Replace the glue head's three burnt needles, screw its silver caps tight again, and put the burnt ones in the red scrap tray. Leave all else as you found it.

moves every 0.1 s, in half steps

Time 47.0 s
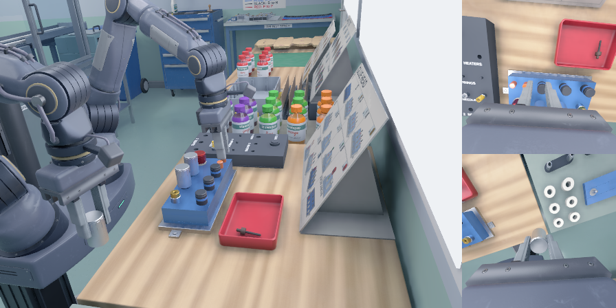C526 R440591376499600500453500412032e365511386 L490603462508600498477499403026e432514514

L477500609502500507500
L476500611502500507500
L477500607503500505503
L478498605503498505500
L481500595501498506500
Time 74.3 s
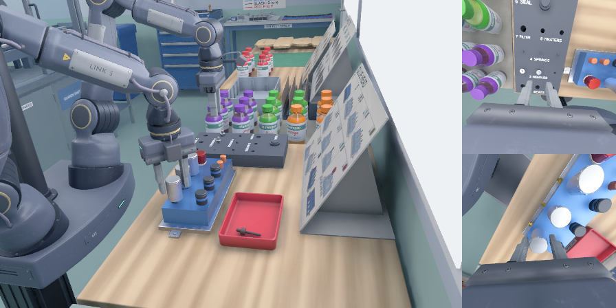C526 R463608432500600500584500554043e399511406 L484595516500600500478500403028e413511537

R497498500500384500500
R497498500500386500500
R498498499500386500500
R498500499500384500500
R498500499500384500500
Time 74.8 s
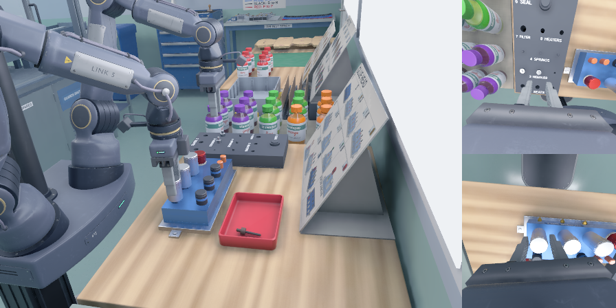C526 R463608432500600500496500600043e401512400 L484595516500600500478500403028e413511537

R498500499500386500500
R497498500500384500500
R497498500500382500500
R497500500500384500500
R498500499500384500500
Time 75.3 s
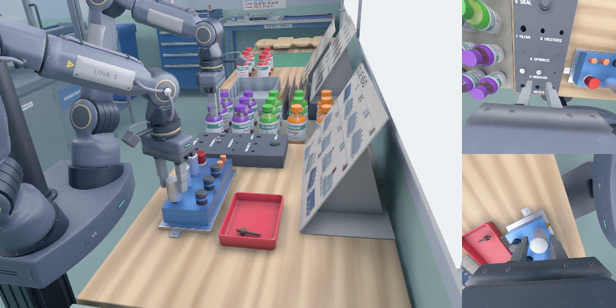C526 R462608432500600500411500546043e402514395 L484595516500600500478500403028e413511537

R498498499500386500500
R498498499500386500500
R497500500500384500500
R497500500500386500500
R497500500500384500500
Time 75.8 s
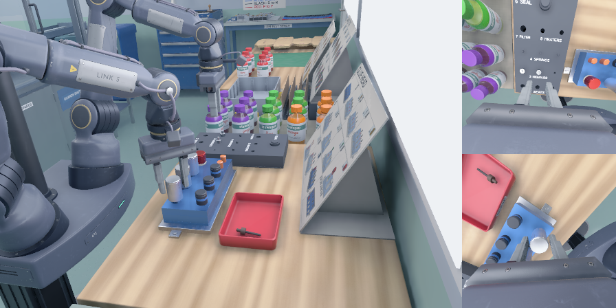C526 R462608432500600500415500448043e405517389 L484595516500600500478500403028e413511537

R498498499500384500500
R498498499500384500500
R498498499500386500500
R497500500500386500500
R497500500500386500500
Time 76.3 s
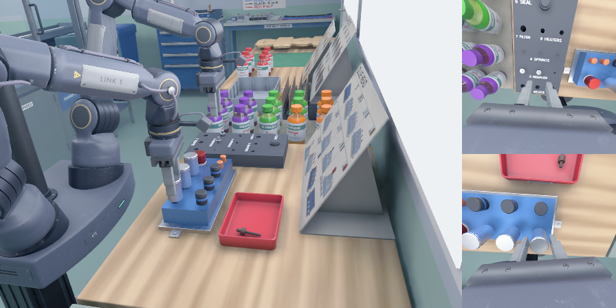C526 R462608432500600499503499400043e407520384 L484595516500600500478500403028e413511537

R498500499500396500500
R498498499500418500500
R497498500500448500500
R497498500500478500500
hold
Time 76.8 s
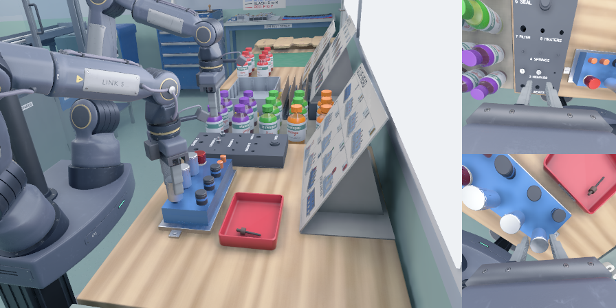C526 R462608432500600499553499415043e409523381 L484595516500600500478500403028e413511537

hold
R498500499501500498460
R498500499501500498460
R498498499500500500460
hold
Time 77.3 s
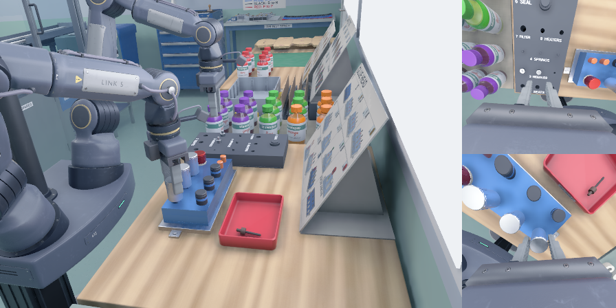C526 R462608432500600500553500415033e409523380 L484595516500600500478500403028e413511537

R499500502500500500463
hold
hold
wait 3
R498500499500546500500
R498500499500594500500
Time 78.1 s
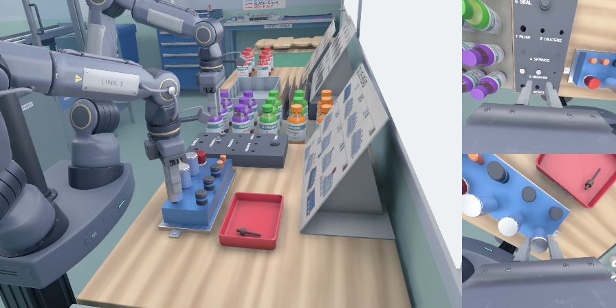C526 R462608432500600500534500406033e409522381 L484595516500600500478500403028e413511537

R500500500500616500500
R500500500500616500500
R500500500500616500500
R498500499500614500500
R498500499500616500500
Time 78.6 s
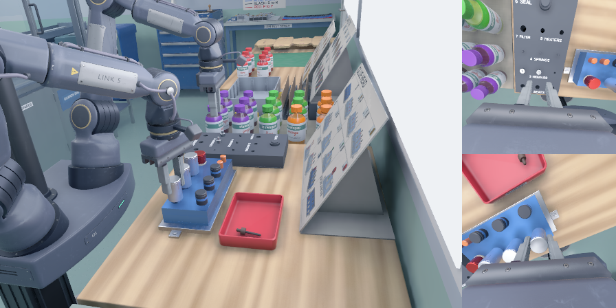C526 R462608432500600500436500423033e406518387 L484595516500600500478500403028e413511537

R498500499500614500500
R498500499500616500500
R498500499500618500500
R498500499498616499500
R498500499498616499500
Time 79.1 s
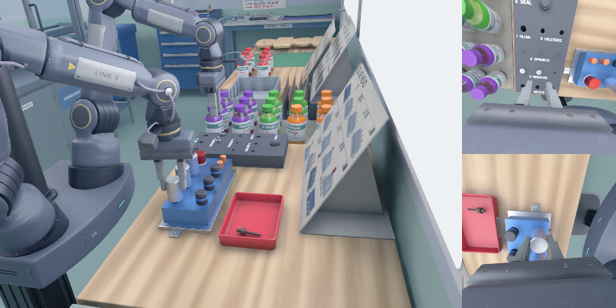C526 R462608432500600500401500517033e404515392 L484595516500600500478500403028e413511537

R498500499500614500500
R498500499500616500500
R498500499498616499500
R498500499498616499500
R498500499500614500500
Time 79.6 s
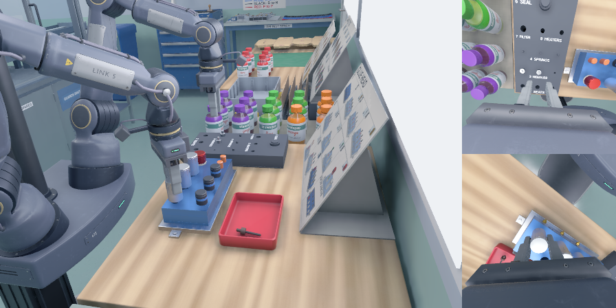C526 R462608432500600500466500594033e402513398 L484595516500600500478500403028e413511537

R498500499500616500500
R498500499498614499500
R497500500500616500500
R497500500500614500500
R497500500500616500500
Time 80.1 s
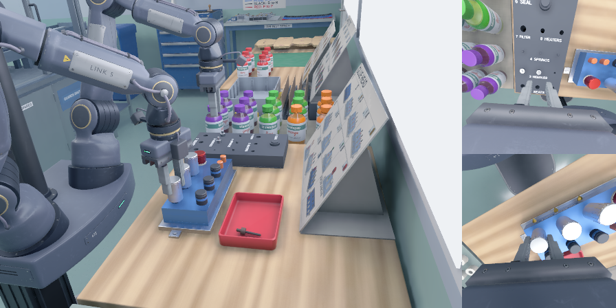C526 R462608432500600500563500577033e400511403 L484595516500600500478500403028e413511537

R497500500500614500500
R497500500500616500500
R497500500500616500500
R497500500500614500500
R497500500500606500500
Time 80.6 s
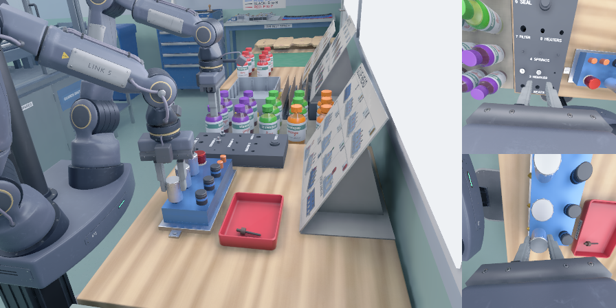C526 R462608432500600500599500485033e398510410 L484595516500600500478500403028e413511537

R497500500500600500500
R498500499500584500500
R498500499500570500500
R498500499500552500500
R498500499500540500500
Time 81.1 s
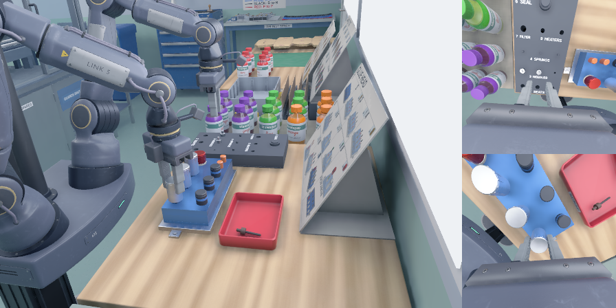C526 R462608432500600500571500429033e397509415 L484595516500600500478500403028e413511537

R498500499500522500500
R498500499
hold
hold
R498500499500504500514
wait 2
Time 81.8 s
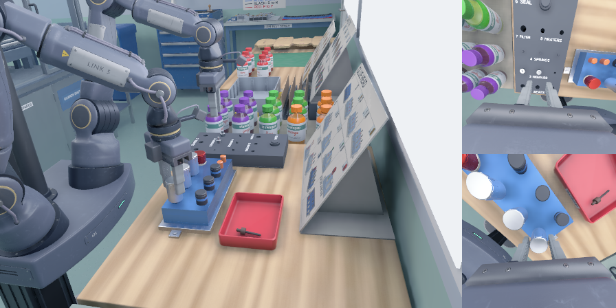C526 R462608431500600500566500425045e397509416 L484595516500600500478500403028e413511537

hold
R497498500
hold
R497490500
R497474500
